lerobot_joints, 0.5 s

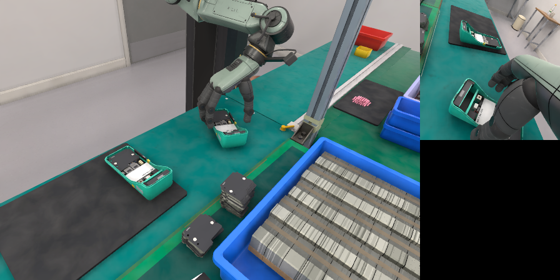R joints -94 -3 94 -36 -103 122, 193 343 47, 9 15 -99, 87 -50 0, 89, tips 20 1 149, 27 109 150, 5 110 150, -16 110 145. Torso joints 755. Camera 675 696 460, -59 -50 -64, -69 72 7
{"j1.pos": -93.7, "j2.pos": -3.5, "j3.pos": 93.8, "j4.pos": -36.4, "j5.pos": -102.8, "j6.pos": 122.5, "grip.pos": 77, "thumb_x.pos": 19.6, "thumb_y.pos": 1.1, "thumb_z.pos": 149.1, "index_x.pos": 27.0, "index_y.pos": 109.1, "index_z.pos": 149.9, "middle_x.pos": 5.3, "middle_y.pos": 109.5, "middle_z.pos": 149.8, "ring_x.pos": -16.1, "ring_y.pos": 109.9, "ring_z.pos": 145.2, "t1.pos": 755.0}

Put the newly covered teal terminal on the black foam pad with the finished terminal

{"j1.pos": -93.8, "j2.pos": -3.0, "j3.pos": 87.9, "j4.pos": -35.9, "j5.pos": -98.1, "j6.pos": 125.4, "grip.pos": 76, "thumb_x.pos": 19.6, "thumb_y.pos": 2.3, "thumb_z.pos": 148.6, "index_x.pos": 28.0, "index_y.pos": 108.2, "index_z.pos": 149.9, "middle_x.pos": 5.3, "middle_y.pos": 108.2, "middle_z.pos": 149.7, "ring_x.pos": -16.2, "ring_y.pos": 109.5, "ring_z.pos": 145.3, "t1.pos": 755.0}
